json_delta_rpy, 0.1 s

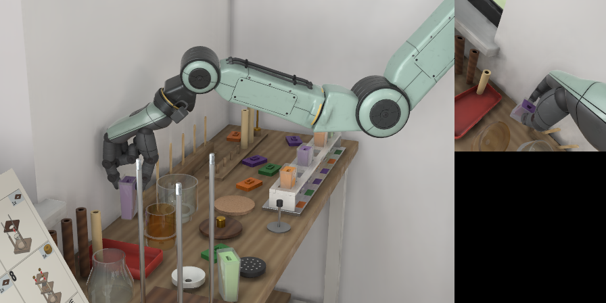R 271 701 111, 2 5 -100, 49 87 6, 12, tips 20 34 149, 21 76 150, 8 53 76, -13 51 68. Base. Camera -1054 955 681, 88 -30 -35, -32 -95 1

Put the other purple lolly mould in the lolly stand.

{"arm": {"position": {"x": -0.6, "y": -0.8, "z": 14.2}, "grip": 0.00}}
